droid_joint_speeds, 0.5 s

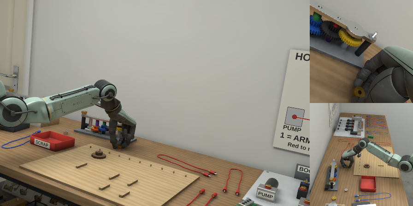R joints 23 34 73 8 -71 -13, 753 -238 19, 0 0 -100, 99 -17 0, 17, tips 20 37 148, 31 74 150, 8 73 149, -13 49 76. Torso joints 641. Base. Camera -389 -1023 439, 86 48 -17, 50 -86 12

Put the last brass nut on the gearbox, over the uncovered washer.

[0.03, 0.14, 0.04, 0.16, -0.24, -0.23, 0.98, 0.000, 0.000, 0.000, 0.000, -0.002, -0.001, 0.000, 0.000, 0.000, 0.000, 0.002, -0.011, 0.000, 0.000, 0.000, 0.000]
